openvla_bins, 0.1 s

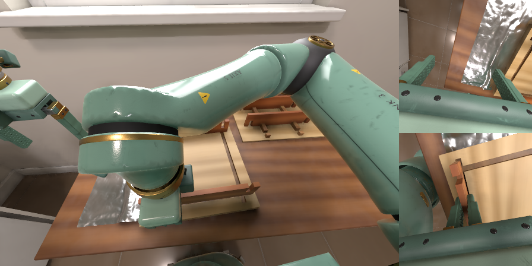R -55 137 278, 0 64 76, -13 -76 64, 10. L -318 12 289, 0 64 77, 99 -11 9, 110. Base. Head -10 50. Camera 375, 0 -64 -77

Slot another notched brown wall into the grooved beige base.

128 128 128 128 128 128 0 128 128 128 128 128 128 255 128 128 128 128 128
